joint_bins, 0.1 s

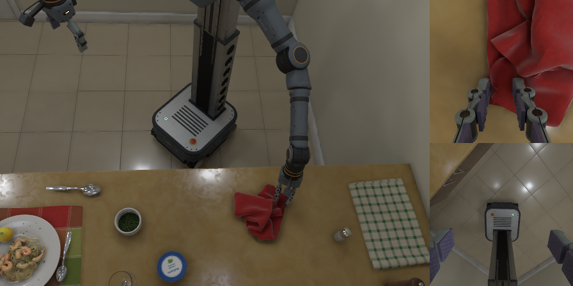R joints 106 -23 11 7 -115 25, 607 27 502, 0 0 -100, 0 -100 0, 106. L joints -5 62 46 74 -47 -19, 357 748 27, 27 22 -94, 40 -91 -10, 27. Torso joints 903. Camera 918 759 1295, -39 -24 -89, -66 75 8

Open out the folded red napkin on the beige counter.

128 128 128 128 128 128 255 126 129 130 129 129 129 66 128
